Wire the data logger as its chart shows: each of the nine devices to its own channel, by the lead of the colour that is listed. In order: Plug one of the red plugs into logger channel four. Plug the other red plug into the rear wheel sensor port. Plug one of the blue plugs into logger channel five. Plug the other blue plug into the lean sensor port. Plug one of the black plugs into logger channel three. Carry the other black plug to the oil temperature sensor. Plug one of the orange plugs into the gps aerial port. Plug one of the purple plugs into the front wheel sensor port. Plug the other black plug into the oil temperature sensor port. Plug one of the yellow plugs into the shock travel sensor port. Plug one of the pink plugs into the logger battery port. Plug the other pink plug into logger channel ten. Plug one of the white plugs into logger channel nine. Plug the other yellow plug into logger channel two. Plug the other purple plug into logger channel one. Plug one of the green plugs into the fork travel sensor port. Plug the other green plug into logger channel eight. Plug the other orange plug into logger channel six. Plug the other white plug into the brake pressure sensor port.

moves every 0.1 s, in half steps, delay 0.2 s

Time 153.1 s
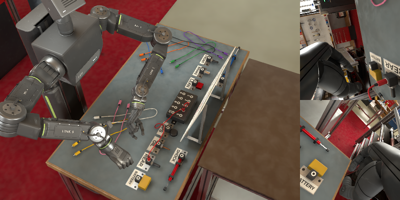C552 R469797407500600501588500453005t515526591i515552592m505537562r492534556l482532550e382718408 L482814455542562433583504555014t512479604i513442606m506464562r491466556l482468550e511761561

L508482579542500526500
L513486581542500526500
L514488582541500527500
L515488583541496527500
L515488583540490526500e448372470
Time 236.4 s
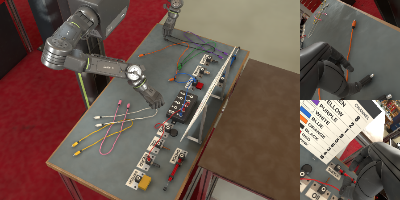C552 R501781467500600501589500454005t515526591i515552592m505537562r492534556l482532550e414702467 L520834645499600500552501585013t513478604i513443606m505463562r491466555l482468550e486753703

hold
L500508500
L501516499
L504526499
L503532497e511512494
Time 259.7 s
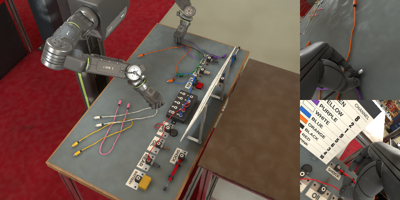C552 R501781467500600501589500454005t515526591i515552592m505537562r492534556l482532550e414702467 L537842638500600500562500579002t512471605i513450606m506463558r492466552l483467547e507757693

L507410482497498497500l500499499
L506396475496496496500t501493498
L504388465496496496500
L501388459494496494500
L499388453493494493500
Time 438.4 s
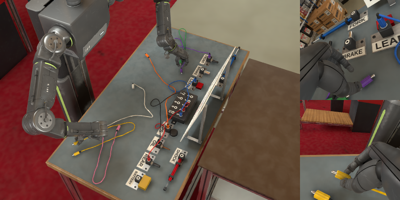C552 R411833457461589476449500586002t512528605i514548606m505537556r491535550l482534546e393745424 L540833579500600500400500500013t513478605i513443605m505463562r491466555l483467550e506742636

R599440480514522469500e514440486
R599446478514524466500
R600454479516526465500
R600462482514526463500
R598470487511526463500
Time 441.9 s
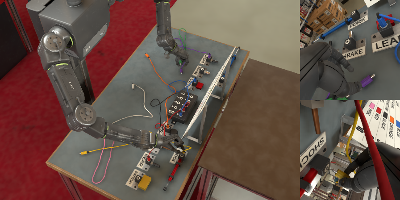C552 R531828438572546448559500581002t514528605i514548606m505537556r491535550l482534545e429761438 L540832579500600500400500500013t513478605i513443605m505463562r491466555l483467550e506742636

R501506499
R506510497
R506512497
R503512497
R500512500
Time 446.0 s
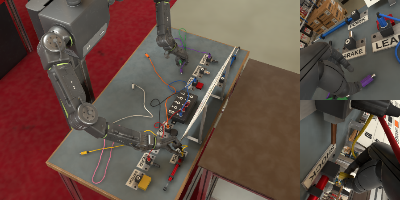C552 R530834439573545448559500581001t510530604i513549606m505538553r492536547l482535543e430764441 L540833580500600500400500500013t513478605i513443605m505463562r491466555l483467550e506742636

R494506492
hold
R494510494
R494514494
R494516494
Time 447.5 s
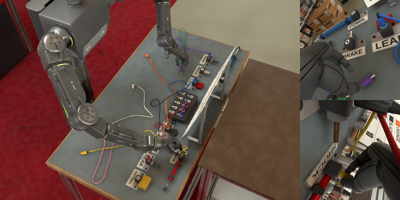C552 R530834438572546448559500581003t513529605i513552607m505538553r492537547l482535543e429764440 L540833579500600501400500500013t513478605i513443605m505463562r491466555l483467550e506742636

R479486516t500495500i499506499m500500501r500499501l500499501
R476476516t500494500i499505499m500501503r500500503
R475464517t500496500i500503499m500499504r500499504l500498504
R475452520i500500499m500498506r500497504
R473440518i500499500m500499504r500498505
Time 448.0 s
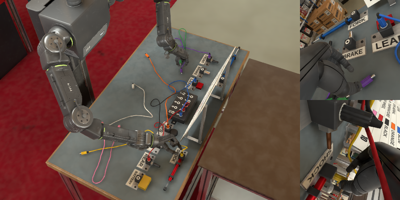C552 R526831441572546448559500581011t513524605i512557606m505538555r492536549l482534544e425764438 L540832579500600500400500500013t513478605i513443605m505463562r491466555l483467550e506742636

R473438516i500499500m500501503l501499502
R479456510i500499500m500500502l501499502
R487478504m500500502r500500502
Rl500500501
Rm500500502l500500501
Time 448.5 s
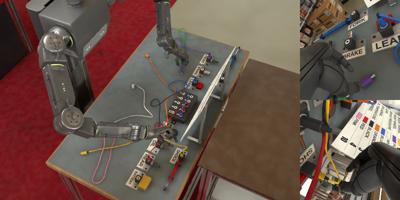C552 R521820444572546448559500581011t512523605i513556605m505537560r492534555l482532548e418756431 L540832579500600500400500500013t513478605i513443605m505463562r491466555l483467550e506742636

hold
Ri500499500l500501501
R492498503
R483496508
R469490514500502500500
R455486517
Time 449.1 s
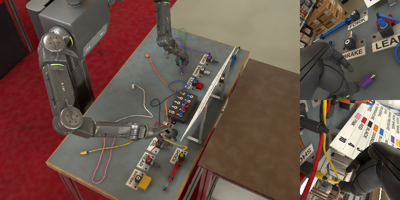C552 R520819445572546448559500581010t512523605i513556605m506537562r492534556l482533550e417755430 L540832579500600500400500500013t513478605i513443605m505463562r491466555l483467550e506742636

R436482521500506500500
R419482524500508500500
R404482525500512500500
R394484527500514500500
R388490530500516500500
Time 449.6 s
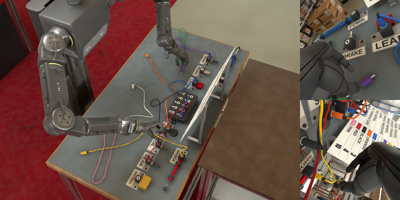C552 R508815449570546445562500579010t512523605i513555605m506537562r492534556l482533550e411751427 L540832579500600500400500500013t513478605i513443605m505463562r491466555l483467550e506742636

R388498532501516501500
R391502535506518506500
R397504538511518511500
R397504538518518518500
R401504537525516523500
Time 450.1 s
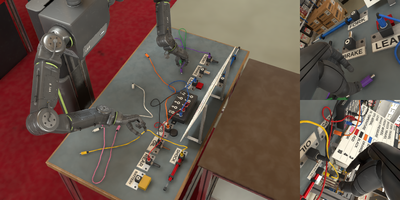C552 R482814456560550438572500570010t512523605i513555605m506537562r492534556l482533550e394748425 L540832579500600500400500500013t513478605i513443605m505463562r491466555l483467550e506742636

R409506537531514526500
R421508539534512528500
R426512539535512530500
R429514539537510528500
R432518539537506528500
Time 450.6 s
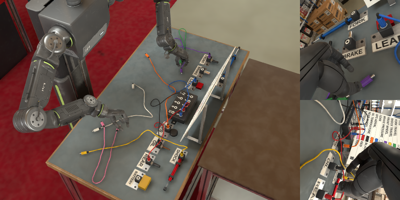C552 R463816465542573446579500562010t512523605i513555605m506537562r492534556l482533550e385744425 L540832579500600500400500500013t513478605i513443605m505463562r491466555l483467550e506742636

R438520539537504528500
R443520540538502527500e489476497
R449520540538502527500e514466489
R452524540538500527500e540460483
R453528538537500528500e551460483
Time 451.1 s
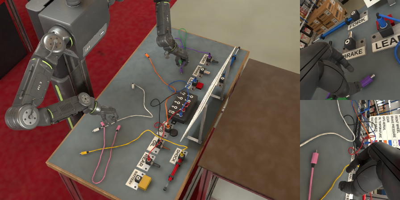C552 R449820474524592468581500559010t513523605i513555605m506537562r492534556l482533550e381739424 L540832579500600501400500500013t513478605i513443605m505463562r491466555l483467550e506742636

R453534538537500528500e548474489
R455540540534500528500
R459548535528500523500
R466552531523500517500
R476546521514500511500
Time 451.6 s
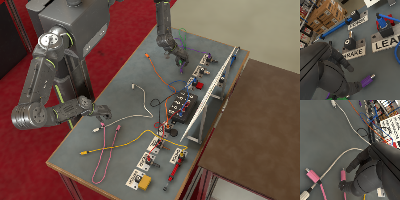C552 R439828484505600494581500559010t513523605i513555605m506537562r492534556l482533550e390736422 L540833579500600500400500500013t513478605i513443605m505463562r491466555l483467550e506742636

R484536516
R493522507
hold
R499504501
hold
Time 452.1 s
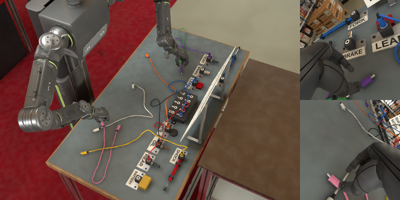C552 R435835487499600500581500559010t513523605i513555605m506537562r492534556l482533550e393741423 L540832579500600500400500500013t513478605i513443605m505463562r491466555l483467550e506742636

hold
R497508500t500501500i500499500
R499514499501502499500
R496522499501506499500
R497528500500510500500
R497530500500510500500
R497530500500508500500
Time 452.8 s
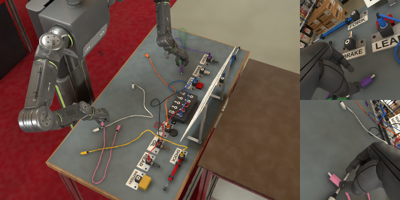C552 R435836487500600501582500558009t513524605i513555605m506537562r492534556l482533550e393742423 L540832579500600500400500500013t513478605i513443605m505463562r491466555l483467550e506742636

R497526497
R496522499
R497516500
R499512501
hold
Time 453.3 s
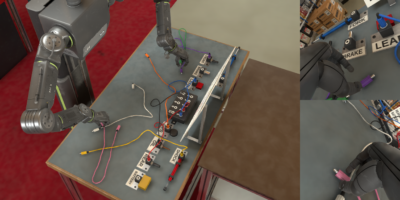C552 R435842486500600501584500554009t513524605i513555605m506537562r492534556l482533550e393747425 L540832579500600500400500500013t513478605i513443605m505463562r491466555l483467550e506742636

R499506501
Rt500505500i500495500
hold
Rt500506500
Rt500507500i501493500
Rt500506500i501493500
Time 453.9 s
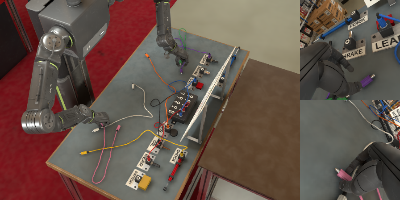C552 R435843487500600501584500554007t512526605i513553606m506537562r492534556l482533550e393747425 L540832579500600500400500500013t513478605i513443605m505463562r491466555l483467550e506742636

Rt500503499i500496499
Rt501507497i502492497m500500499r500500499
Rm500500497r500500497l500500498
Rt501508498i502489497
Rm500500497
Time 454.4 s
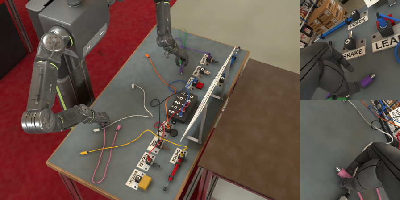C552 R435843487500600501585499553002t512530605i513551606m506537562r492534555l482533550e393747425 L540833579500600500400500500013t513478605i513443605m505463562r491466555l483467550e506742636

Rm500500497r500500498l501500498
Rr500500498
R496506496506500506500
R497506494514500511500
R499508493523500514500m500500498r500501499l500501499
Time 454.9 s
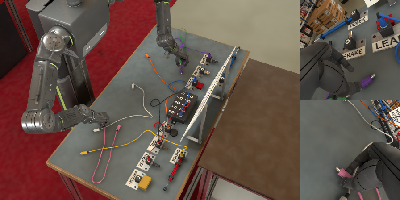C552 R435843487500600501585499553001t512530605i513551606m506537557r492534551l483533547e393747425 L540833579500600500400500500013t513478605i513443605m505463562r491466555l483467550e506742636

R499508493528500517500
R500506494531500520500
R503506494534500523500
R503508494534500523500
R503508494532500521500
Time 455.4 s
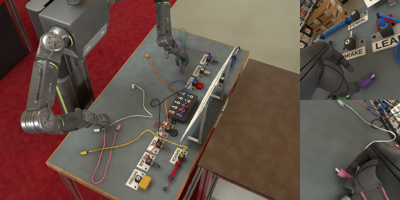C552 R435843486488597519584499554001t512530605i513550606m506537555r492534550l482534546e395745424 L540832579500600500400500500013t513478605i513443605m505463562r491466555l483467550e506742636

R500508497527500518500e503510503
R499508499524502516500
R497508500516500510500
hold
hold
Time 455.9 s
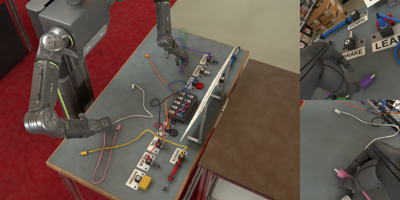C552 R436843486475588540585500553001t512530605i513550606m506537555r492534550l482534546e396746424 L540833579500600500400500500013t513478605i513443605m505463562r491466555l483467550e506742636

hold
Rt502508498r500501499l500500499
hold
hold
hold
hold
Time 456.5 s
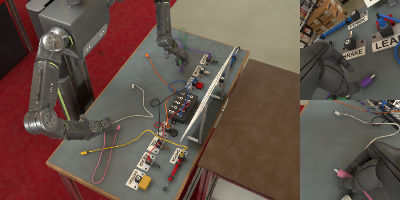C552 R436843486474587541585500553001t513530605i513550606m506537555r492535550l482534545e396747424 L540832579500600500400500500013t513478605i513443605m505463562r491466555l483467550e506742636

hold
R499496501
R500482500499500499500
R507462490490500493500
R513450482484500490500e497440486
R516456479480500489500
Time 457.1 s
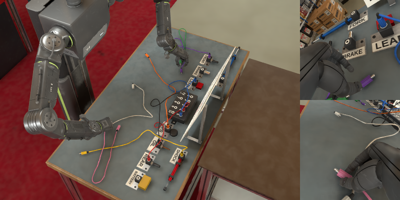C552 R436841486474588540585500553002t513529605i514550606m506537555r492535549l482534545e396744424 L540832579500600501400500500013t513478605i513443605m505463562r491466555l483467550e506742636

R516470479482500490500
R514482480484500490500e501466493
R513484482487498490500e487478496
R513484482486498489500e469488500
R518480473479500484500 Le500498503
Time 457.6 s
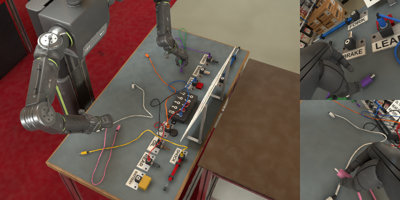C552 R440833481482594529585500553002t513529605i514550606m506537555r492535549l482534545e396735422 L540833579500600500400500500013t513478605i513443605m505463562r491466555l483467550e506742636

R524476459469500480500
R531478443459502476500
R535474439458502474500
R535478442458502474500
R534480443459500473500
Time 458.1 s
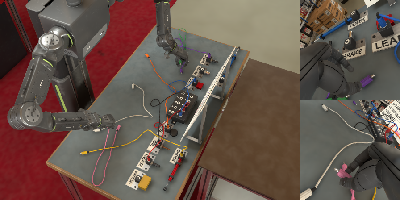C552 R445828472494599509584500554002t513529605i514550606m506537555r492535549l482534545e382736424 L540832579500600501400500500013t513478605i513443605m505463562r491466555l483467550e506742637

R535484445459500473500
R534488446459498473500
R533492445459498473500
R533494445459498473500
R534498443459500473500
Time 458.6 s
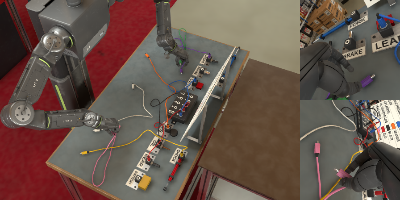C552 R454824459513597479584500554002t513529605i514550606m506537555r492535549l482534545e377736425 L540832579500600500400500500013t513478605i513443605m505463562r491466555l483467550e506742636

R537498443459500473500
R537500441460498472500
R535500436460498472500t500510497
R534504435459498473500
R535508434460498474500e520520500
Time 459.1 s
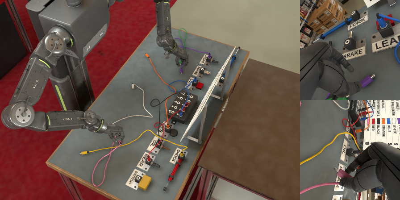C552 R462822445532582452584500555002t513529605i514550606m506537555r492535549l482534545e378740425 L540832579500600500400500500013t513478605i513443605m505463562r491466555l483467550e506742636

R538512431460498474500
R541516425459500473500
R543522418460500474500
R544528411463500474500
R541534417473498482500
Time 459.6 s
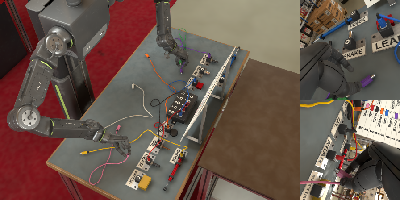C552 R472822428546556431583500555001t512529605i514550606m506537555r492535549l482534545e383746426 L540832579500600500400500500013t513478605i513443605m505463562r491466555l483467550e506742636

R538536428483498489500
R528534449
R520528466
R510520482
R503512492499502501500
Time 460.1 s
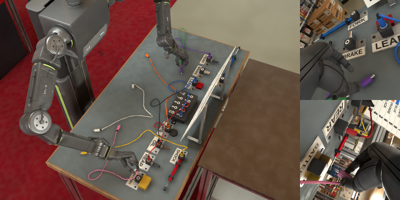C552 R480828412552540425582499557001t512529605i514550606m506537555r492535549l482534545e390754428 L540832579500600501400500500013t513478605i513443605m505463562r491466555l483467550e506742636

hold
hold
hold
R503504500
R504506499
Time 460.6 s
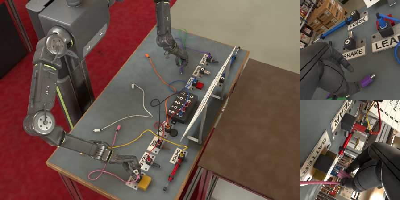C552 R481830410551540424583500556001t512529605i514550606m506537555r492535549l482534545e391755428 L540832579500600501400500500013t513478605i513443605m505463562r491466555l483467550e506742636

R506506500
R503506500
R501508499
R499510499
hold
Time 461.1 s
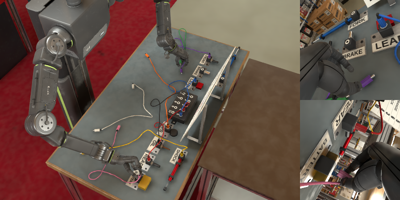C552 R482831410551540424583500556001t512529605i514550606m506537555r492535549l482534545e392756428 L540832579500600501400500500013t513478605i513443605m505463562r491466555l483467550e506742636

R497504503
R496502504
R494502506
R494502506
R494504506
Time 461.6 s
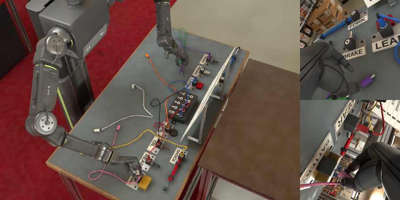C552 R482832410551540424583500556001t511529605i514550606m506537555r492535549l482534545e392757429 L540832579500600500400500500013t513478605i513443605m505463562r491466555l483467550e506742636

hold
hold
R496504501
hold
R497504500
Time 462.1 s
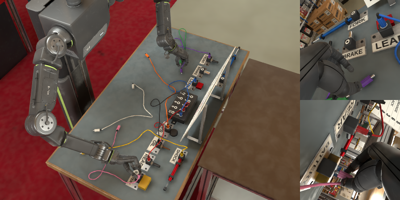C552 R481832411551540424583500556001t511530605i513550606m506537555r492535549l482534545e392757429 L540832579500600500400500500013t513478605i513443605m505463562r491466555l483467550e506742636

hold
hold
R496504501
R494504503
R492504503
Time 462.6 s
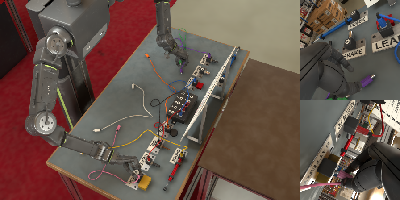C552 R481832411551540424583500556001t511530605i513550606m506537555r492535549l482534545e392757429 L540832579500600500400500500013t513478605i513443605m505463562r491466555l483467550e506742636

hold
hold
hold
R497506500t503510497i502488496
R496508499t503516495i503483494
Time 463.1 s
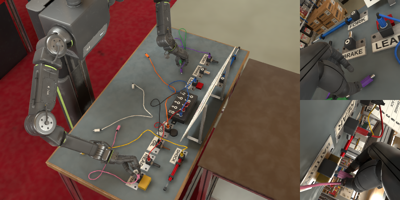C552 R481832412551540424583500556001t511530605i513550606m506537555r492535549l482534545e391757429 L540832579500600500400500500013t513478605i513443605m505463562r491466555l483467550e506742636

R494510497t503519493i503480492m500500499r499500499l500501499
R493514499t504519493m500501498r499501498
R492516497i501479491
R492518497l500500499
R493516496
R497512497
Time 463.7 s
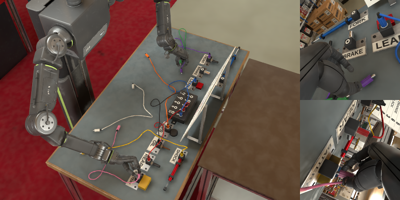C552 R481833412552539424583500556000t508533604i516551607m506538554r491536548l482535544e392758429 L540833580500600500400500500013t513478605i513443605m505463562r491466555l483467550e506742636

hold
hold
R497510497
hold
hold
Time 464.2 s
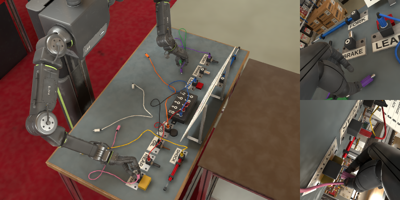C552 R480834412552539424583500556000t506532604i513551606m506538553r491536548l482535543e392758429 L540833580500600500400500500013t513478605i513443605m505463562r491466555l483467550e506742636

R493508496t508520492i504476490m500500499r500500499
Rt509522491i505474488
R493510493i505473488
R493514493
R493516493t509522491
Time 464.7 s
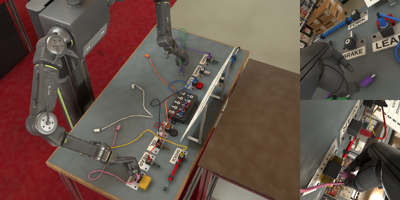C552 R480834412552539424583500556000t506533604i514551607m506538553r491536547l482535543e392758429 L540833580500600500400500500013t513478605i513443605m505463562r491466555l483467550e506742636

R494518494
R494518494e508500500
R494518494
hold
hold
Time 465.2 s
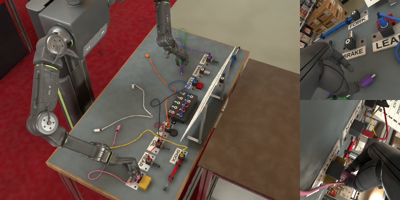C552 R480836411552539424583499556000t506533604i513552607m506538552r491536547l482535543e393759430 L540833580500600500400500500013t513478605i513443605m505463562r491466555l483467550e506742636

hold
R496506499t509519492i505475489m500500501r500500501
R499500501t508508497i503486494m500498503r500498502l500500501
Rt507494500i500499498m500498505r500499504l501499504
R496502501t507490501i500504499m499499508r500499505l501498506
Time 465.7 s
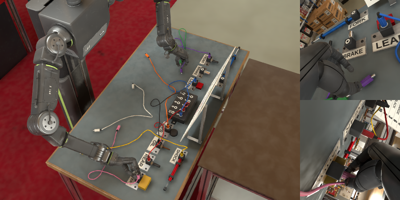C552 R480835411552539424583500556000t506532604i513552606m506537554r491535548l482535543e393758430 L540833579500600500400500500013t513478605i513443605m505463562r491466555l483467550e506742636

R493500507t506490501i500505500
R487496513i500504500l500499503
R484490518t500497500m500500502r500500502
R482484524t499500500i499500500m500500501l500500501
R479476527r500500502
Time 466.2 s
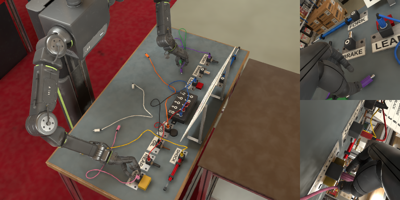C552 R478835413551540424583500556012t514522605i513557606m505536562r491534553l482533549e391757429 L540832579500600500400500500013t513478605i513443605m505463562r491466555l483467550e506742636

R477470528i500499500
R483476520
Rr500499501
hold
R499502501
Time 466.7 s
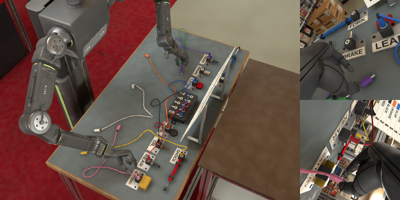C552 R475830418551540424583500556011t513522605i513556606m505536562r491534555l482533550e387754428 L540832579500600500400500500013t513478605i513443605m505463562r491466555l483467550e506742636

R499502501
R497500503
R493496504
R484492507
R472486517504502501500
R460482528507506504500
R453480544514514509500
